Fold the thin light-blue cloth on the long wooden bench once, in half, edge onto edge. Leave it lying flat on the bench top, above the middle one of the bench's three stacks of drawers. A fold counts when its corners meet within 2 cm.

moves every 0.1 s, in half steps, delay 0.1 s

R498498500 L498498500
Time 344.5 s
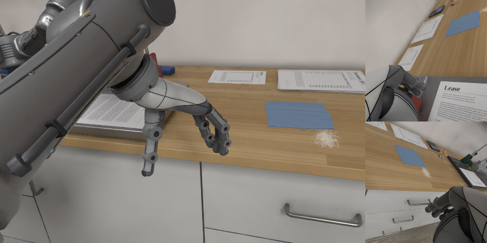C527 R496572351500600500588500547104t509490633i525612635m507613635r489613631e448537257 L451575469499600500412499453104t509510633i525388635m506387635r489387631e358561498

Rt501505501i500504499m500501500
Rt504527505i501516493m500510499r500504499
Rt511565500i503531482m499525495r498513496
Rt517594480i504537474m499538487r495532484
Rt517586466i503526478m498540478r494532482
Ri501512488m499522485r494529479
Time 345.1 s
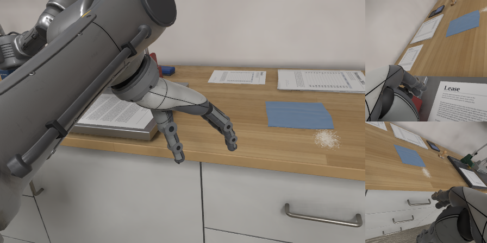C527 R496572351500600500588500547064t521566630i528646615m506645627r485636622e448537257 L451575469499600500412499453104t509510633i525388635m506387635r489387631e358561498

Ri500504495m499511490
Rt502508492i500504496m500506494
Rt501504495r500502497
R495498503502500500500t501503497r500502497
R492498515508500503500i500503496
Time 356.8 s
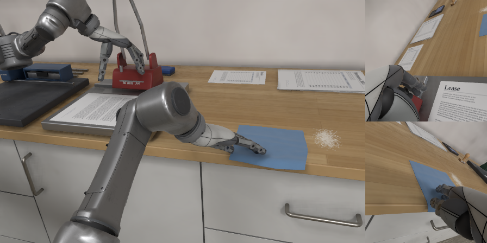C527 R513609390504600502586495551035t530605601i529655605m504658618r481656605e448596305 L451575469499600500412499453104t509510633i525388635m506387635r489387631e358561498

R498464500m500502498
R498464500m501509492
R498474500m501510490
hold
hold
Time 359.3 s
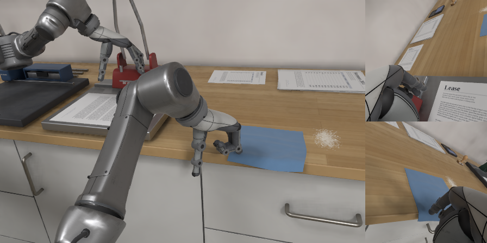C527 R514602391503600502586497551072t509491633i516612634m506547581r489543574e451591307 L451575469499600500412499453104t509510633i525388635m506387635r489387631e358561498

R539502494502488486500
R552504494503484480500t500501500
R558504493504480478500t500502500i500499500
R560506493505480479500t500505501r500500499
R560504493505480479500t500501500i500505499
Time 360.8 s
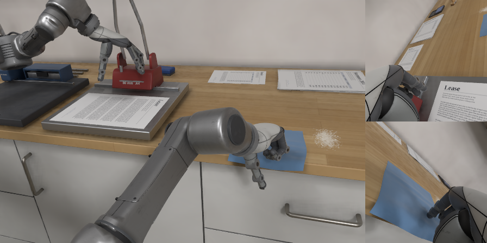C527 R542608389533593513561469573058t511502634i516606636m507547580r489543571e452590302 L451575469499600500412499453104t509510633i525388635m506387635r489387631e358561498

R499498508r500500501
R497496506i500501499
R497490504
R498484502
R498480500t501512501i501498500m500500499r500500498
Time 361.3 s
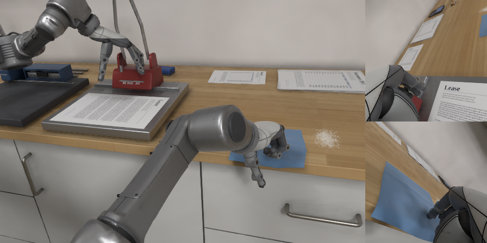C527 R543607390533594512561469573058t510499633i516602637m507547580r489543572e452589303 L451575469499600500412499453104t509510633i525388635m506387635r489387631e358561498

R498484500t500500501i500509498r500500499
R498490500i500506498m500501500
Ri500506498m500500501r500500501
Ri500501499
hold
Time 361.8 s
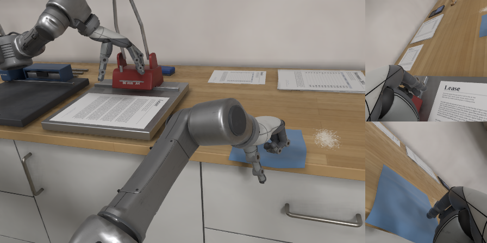C527 R543605390533594512561469573058t510500634i516602637m507547580r489543571e453588303 L451575469499600500412499453104t509510633i525388635m506387635r489387631e358561498

Ri500504498
Ri500505498
Rt500508501i500499500m500500498r500500499
Rt500522501i500486502m500500496r500500497
Rt501534498i501472501
Rt501529497i501475500m500500497r500500497
Rt497484498i499523496m500500503r500500502
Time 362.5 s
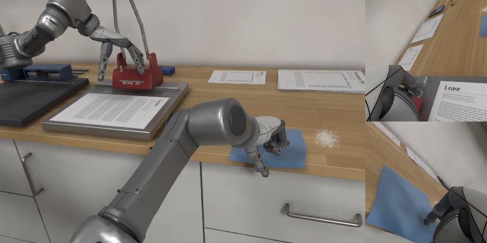C527 R543605390533594512561469573023t514525635i517580639m507547577r489543569e453588303 L451575469499600500412499453104t509510633i525388635m506387635r489387631e358561498

R498500500503498494500i499530497
R498504502506496489500t499494501i498505498m500500502
R498506502509492483500t503516500i500477499m500500501
R498506502512490478500t500501500i500501500
R496510501512490476500t499489499i501508498
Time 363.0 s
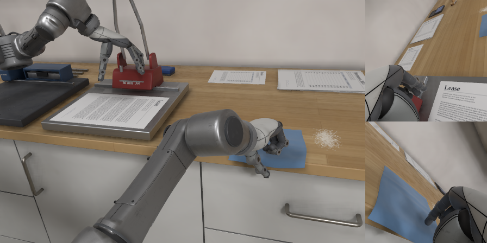C527 R543606391541589518555460574027t514522635i516583637m507547580r489543571e451591302 L451575469499600500412499453104t509510633i525388635m506387635r489387631e358561498

R495510503514492476500t500503500i500493498
R497508504516492478500t501507500i500486498
R497506504516492478500t500501499i500506499
R495506503516492478500t499493499i500507499
R495508503515492480500t500499500i500499500
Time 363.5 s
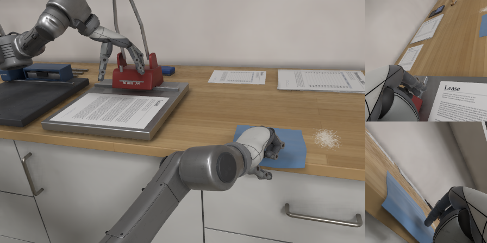C527 R543607393556576533539441571034t513517634i516589636m507547580r489543571e444600298 L451575469499600500412499453104t509510633i525388635m506387635r489387631e358561498

R497506504517494481500t500499500i500495500
R497506504519494481500t500501500i501500500
R495506505519494483500t500501500i501500500
R495506505519494483500t500502500i500496500
R495502507519496485500t500506499i500490499m500500498r500500499
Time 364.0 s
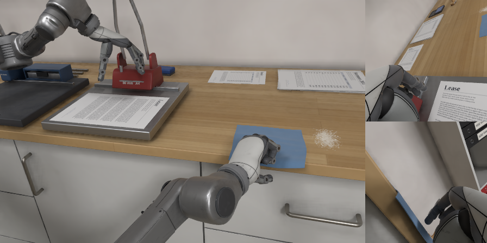C527 R543609394565559547523425562035t513516634i517587636m507547580r489543571e439607299 L451575469499600500412499453104t509510633i525388635m506387635r489387631e358561498

R495500505516496488500t500500499i500499500m500501500r500500501
R496496501t500502500i500499500m500500501
R496494497t500502500i499497500m500500501
R499492496i500495500
R499492496t501504500i500495500
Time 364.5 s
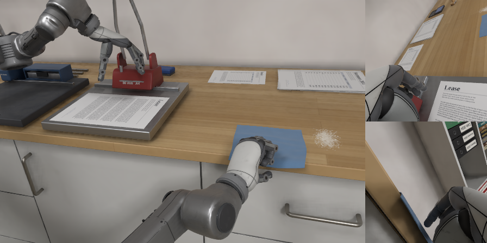C527 R543608395568550554517418555027t514520634i516580635m507547580r489543572e437609300 L451575469499600500412499453104t509510633i525388635m506387635r489387631e358561498

R497490495t500503500i500495500
R497490493t501504501i500495500
R497490493t501506501i500495500
R499490496t501509500i500495500
R499492496t501505500i500495500
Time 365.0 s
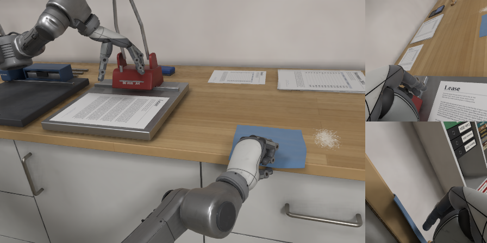C527 R543607394568550554517418555018t514526635i516573636m507547580r489543572e437609299 L451575469499600500412499453104t509510633i525388635m506387635r489387631e358561498

R497492495t501505500i500495500
R497492495t500504500i500495500
R497490495t501505500i500494500
R498490498t501505500i501494500
R498490500t501505500i501494500
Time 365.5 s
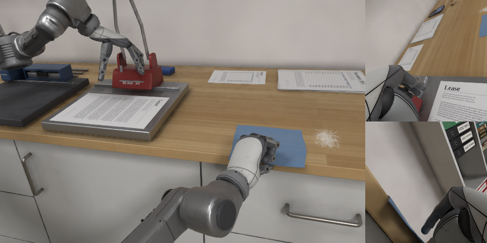C527 R542605393568550554517418555006t516534634i517565636m507547580r489543572e437608298 L451575469499600500412499453104t509510633i525388635m506387635r489387631e358561498

R498490502t501504500i501494500
R498492500t501504500i501494500
R498494500t501504500i501494500
Rt501504500i501494499
Rt501504500i501494499
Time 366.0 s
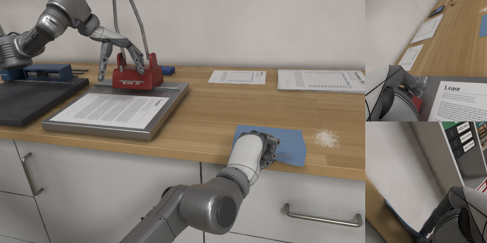C527 R543603393568550554517418555000t517540634i518557636m507547580r489543572e437608297 L451575469499600500412499453104t509510633i525388635m506387635r489387631e358561498

Rt501505500
Rt501506500
Rt501505499i500496499r500500499
Rt501510497i500491497m500500499r500500498
Rm500500496r500500497
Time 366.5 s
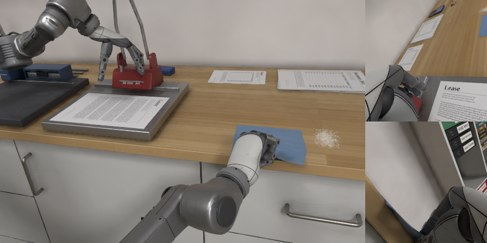C527 R543603393568550554517418555000t517541636i518555636m507547580r489543571e437608297 L451575469499600500412499453104t509510633i525388635m506387635r489387631e358561498

R500494502494502501500i501492497r500500497
R499488506486502502500t501510497m500500497r500500497
R498484510475502504500t501510497m500500497r500500497
R498482510469504505500t501511497i501492497m500500497r500501497
R500480512465504504500t501512497m500500497
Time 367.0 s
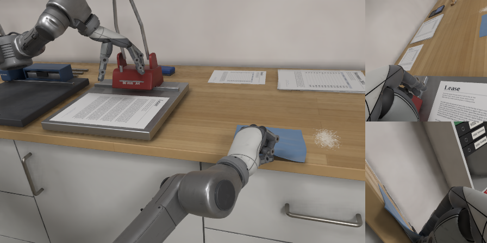C527 R543602394567558545519427565000t517540636i518554635m507547575r489544567e440605297 L451575469499600500412499453104t509510633i525388635m506387635r489387631e358561498

R501482516465502506500t502512497i502491497m500501498r500501498
R501484516465502506500t502514496i502491497m500501498r500501498
R501486516465504506500t502515495i502489496m500501497r500501497
R503488519463504506500t502516495i502487495m500500497
R503488521463502506500t502517495i502486495m500500497r500501498
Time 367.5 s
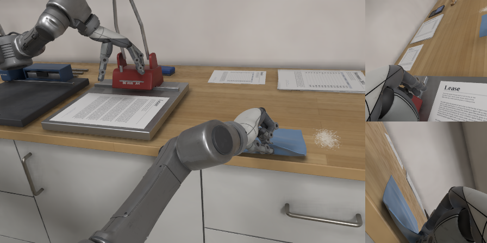C527 R544599398565573521525453584000t517540636i519554635m507548571r489545563e449592298 L451575469499600500412499453104t509510633i525388635m506387635r489387631e358561498

R502488525465500506500t502517494i502485494r500501498
R504490525465502506500t502517494
R504490527465502504500t502517494m500501499
R505492529465500504500t502518494
R505494533465500506500t502518495
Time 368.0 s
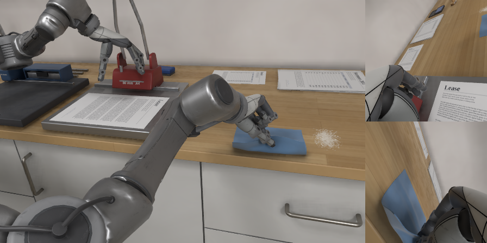C527 R545598403562579495528484595000t517540636i520553635m507549568r489546561e458577309 L451575469499600500412499453104t509510633i525388635m506387635r489387631e358561498

R505494533467500505500t502518495
R503494531471500503500t502518495
R504494523477500504500t502518494
R502494512486500502500t502518494
Rt502518494
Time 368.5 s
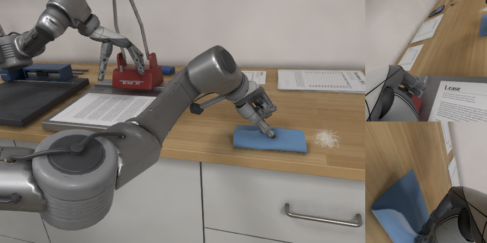C527 R547597410558577474528511595000t517541636i520554635m507549568r489546561e461564328 L451575469499600500412499453104t509510633i525388635m506387635r489387631e358561498

Rt502518494
Rt502518494
Rt502518494
Rt502518494
Rt502518494
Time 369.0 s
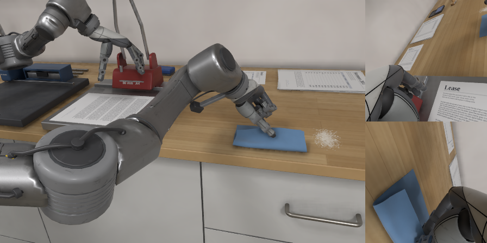C527 R547597410559577474528512595000t517541636i520554635m507549568r489546561e461564329 L451575469499600500412499453104t509510633i525388635m506387635r489387631e358561498

Rt502518494
Rt502518494
Rt502518494
Rt502518494
R499500506498500502500t502518494
R499500516492500501500t502518494
R501500531486500502500t502518494
R504500539481500503500t502518494
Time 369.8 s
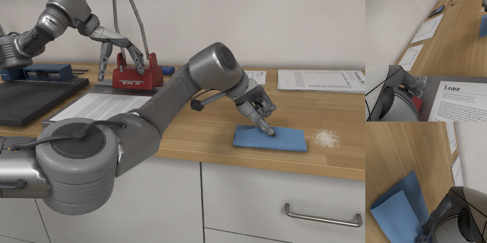C527 R548597413558576471528516595000t517541636i520554635m507549568r489546561e460563333 L451575469499600500412499453104t509510633i525388635m506387635r489387631e358561498

R505502543488500500500t502518494
R505506541499500496500t502518494
R505510533507500493500t502518494
R504510525511500492500t502518494
R503510519511500494500t502518494
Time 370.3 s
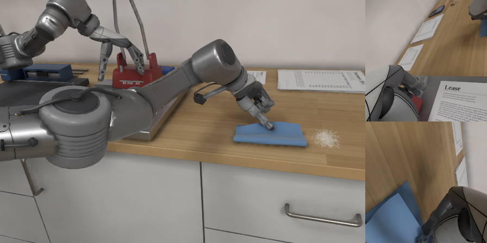C527 R550600423559574468528519594000t517541636i520554635m507549568r489546561e454558352 L451575469499600500412499453104t509510633i525388635m506387635r489387631e358561498

R502508512t502518494
R499504506504498499500t502518494
Rt502518494
R495500495t502518494
R495498495500500498500t502518494
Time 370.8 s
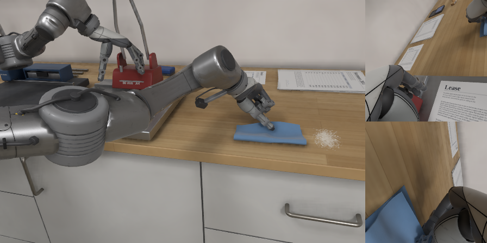C527 R551601427561574471528514595000t517541636i520553635m507549568r489546561e453559355 L451575469499600500412499453104t509510633i525388635m506387635r489387631e358561498

Rt502518494
Rt502518494
Rt502518494
Rt502518494
Rt502518494
R493498493t502518494
Rt502518494
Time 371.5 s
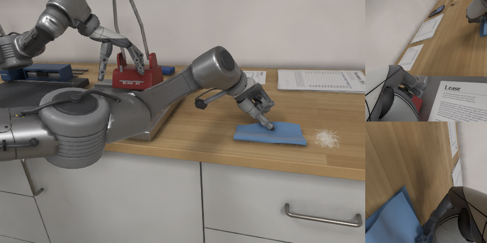C527 R551601427561574471528514595000t517541636i520553635m507549568r489546561e453559355 L451575469499600500412499453104t509510633i525388635m506387635r489387631e358561498

Rt502518494
Rt502518494
Rt502518494
Rt503520493i502483493
R496496497t504530488i504474487m500499501r500500501
R498496502t505539481i506466480
R497496504t505540481i507466480
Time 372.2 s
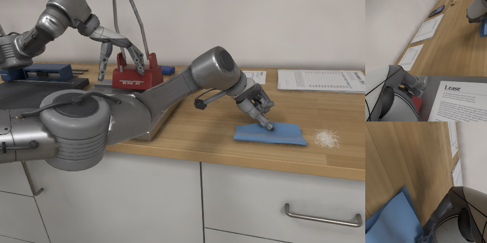C527 R551601426561574471528514595000t517540636i518553635m507549568r489546561e453560354 L451575469499600500412499453104t509510633i525388635m506387635r489387631e358561498

R497496504t505539481r500500499
R497496506t504531486i505474486m500500502r500499501
R497498506t502519494i502487495m500500506r500498505
R495498507502500500500t501505498i500503500m500499510r501496508
R497494508504500499500t501505499i500503501r501498508e475482543
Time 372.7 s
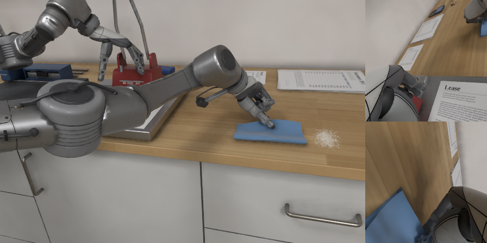C527 R552601429561574471528514595000t517541636i518553635m507548571r489545563e450557361 L451575469499600500412499453104t509510633i525388635m506387635r489387631e358561498

R496492510509500497500t501502498i499507500m500500506r500499506e486490522
R498488512515500494500t500500498i498512500e501508496
R498488514521500493500t499494498i498515498
R500482514525500494500t500499499i499505500
R499464508517500495500t500498500
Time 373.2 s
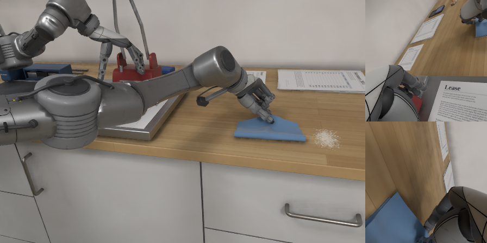C527 R553600434563574479528503596000t517540634i517564635m507548580r489543572e449557363 L451575469499600500412499453104t509510633i525388635m506387635r489387631e358561498

R492444501t499494501i500502501
R478426486494500501500t498490501i499507500
R462420474481500505500t500497500i500501500
R449420465476500508500t500498500i500502500
R440426460476500508500t500499500
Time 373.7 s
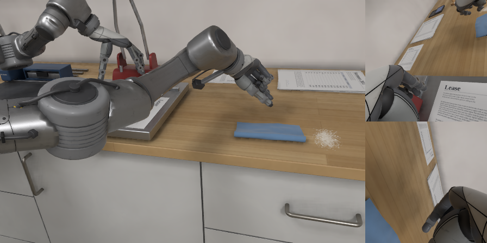C527 R550585433564574480529501596011t515531634i516570635m507548580r489543572e455554353 L451575469499600500412499453104t509510633i525388635m506387635r489387631e358561498

R429442452483500507500t499495500i500505500
R422458447t500499500i500501500e526498425
R425472447t499497500i499503500
R437478453t500499500
R451482466t499495500i499505500
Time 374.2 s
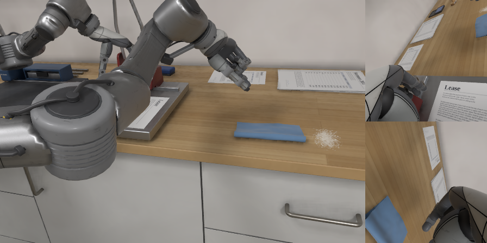C527 R532571421562573472528513595014t515530634i517572635m507548580r489543572e462551334 L451575469499600500412499453104t509510633i525388635m506387635r489387631e358561498

R465486476t499493500i500507500
R480494487t498490500i500510500
R491498494t498489500i500511500
Rt498489500i500511500
R498498498500500500500t498489500i500511500
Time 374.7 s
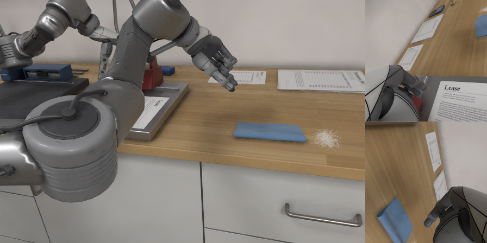C527 R524568416561574471528514595030t513519634i516583635m507548580r489543572e463552327 L451575469499600500412499453104t509510633i525388635m506387635r489387631e358561498

Rt498489500i500511500
Rt498489500i500511500
Rt498490499i500510500
hold
hold
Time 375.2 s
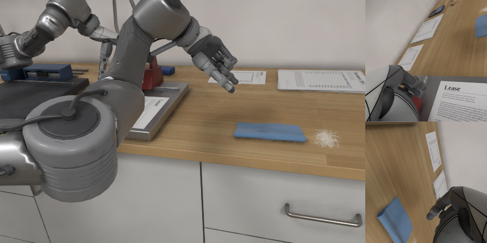C527 R524568416561574471528514595055t511502634i516600636m507548580r489543572e463552327 L451575469499600500412499453104t509510633i525388635m506387635r489387631e358561498

R516512503
R533528507t500499500
R553544511
R565554513
R573560514
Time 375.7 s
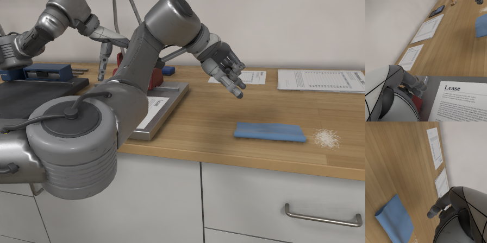C527 R531574418561574471528514595061t510498634i516603636m507548580r489543572e462554330 L451575469499600500412499453104t509510633i525388635m506387635r489387631e358561498

R573560514
R570560515500500498500
R565560515
R547558510
R530554505
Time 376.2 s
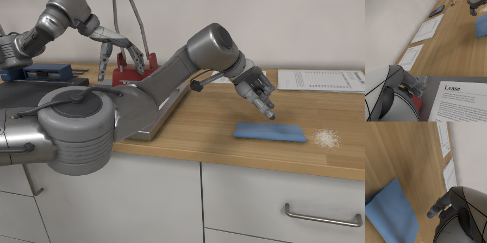C527 R551591422560574470529515595061t510498634i516603636m507548580r489543572e457555347 L451575469499600500412499453104t509510633i525388635m506387635r489387631e358561498

R512542498
R503528496501502496500
R497518495
R492512497
R493506493
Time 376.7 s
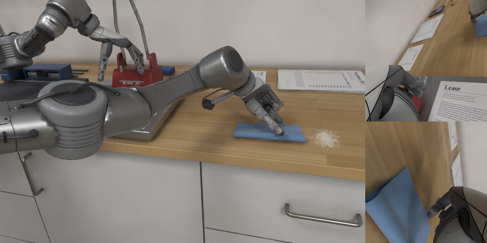C527 R556601423561573470530514594061t510498634i516603636m507548580r489543572e452557357 L451575469499600500412499453104t509510633i525388635m506387635r489387631e358561498

R494502489
R492500485
R491500482
R489498480
R491498480
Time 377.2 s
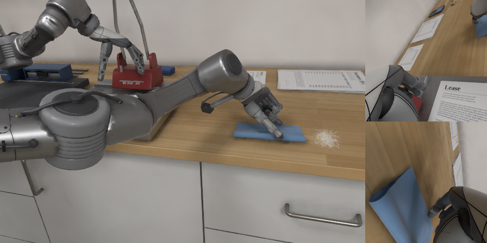C527 R555602421561573470530514594061t510498634i516604635m507548580r489543572e454559353 L451575469499600500412499453104t509510633i525388635m506387635r489387631e358561498

R494498487
hold
R494498497i501499500
hold
hold
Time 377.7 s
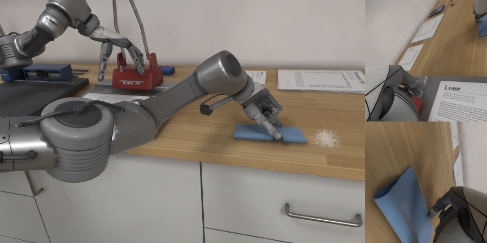C527 R554602419561573470530514595061t510498634i516603635m507548580r489543572e456561348 L451575469499600500412499453104t509510633i525388635m506387635r489387631e358561498

R497498491i501500500
R498498488
R498494488
R497486493
R496478497
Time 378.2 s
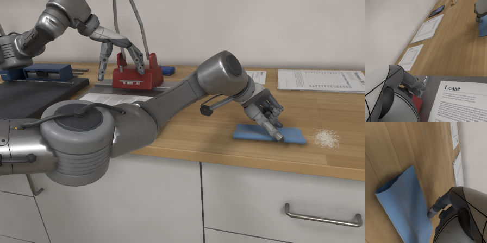C527 R554602418561573470530514594061t510498634i517604635m507548580r489543572e456561346 L451575469499600500412499453104t509510633i525388635m506387635r489387631e358561498

R494470497i499500500
R489456494
R482442489e512476476
R465428478
R451422468
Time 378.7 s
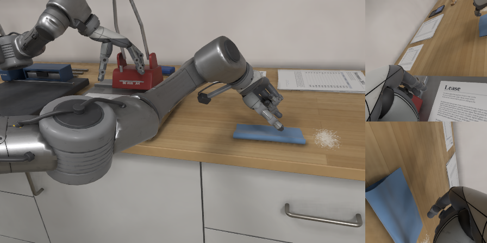C527 R553593417561573470530514595061t510498634i516604635m507548580r489543572e459558342 L451575469499600500412499453104t509510633i525388635m506387635r489387631e358561498

R434430459
R423442453
R417452450500500502500
R419458450
R426464456e505492446
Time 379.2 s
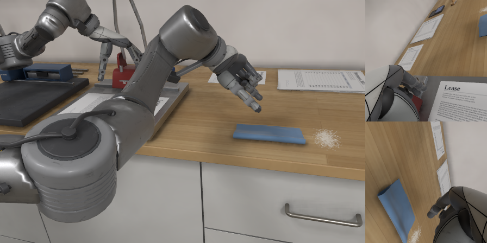C527 R535576407562573471529513595061t510498634i516604635m507548580r489543572e463556320 L451575469499600500412499453104t509510633i525388635m506387635r489387631e358561498

R437470463
R450476472
R465482478
R482490489
R493496495
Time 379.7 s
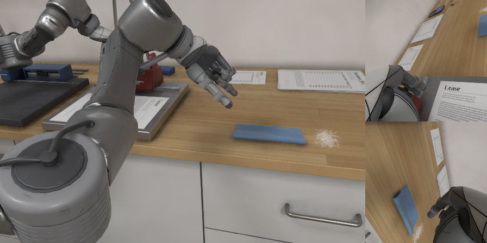C527 R520569398562573471529513595061t510498634i516604635m507548580r489543572e464555309 L451575469499600500412499453104t509510633i525388635m506387635r489387631e358561498

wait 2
R498498500
hold
R498498502
R499498504
hold
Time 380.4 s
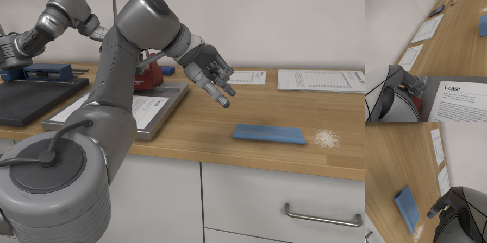C527 R520569398561573470529514595061t510498634i516604635m507548580r489543572e464555309 L451575469499600500412499453104t509510633i525388635m506387635r489387631e358561498

hold
hold
R498498498
hold
hold
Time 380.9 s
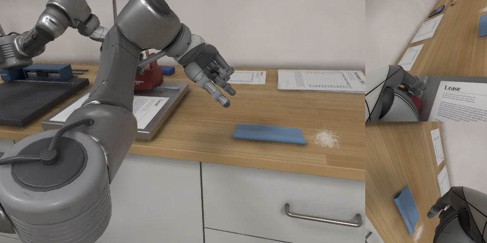C527 R520569398561573470529514595061t510498634i516604635m507548580r489543572e464555309 L451575469499600500412499453104t509510633i525388635m506387635r489387631e358561498

hold
hold
hold
hold
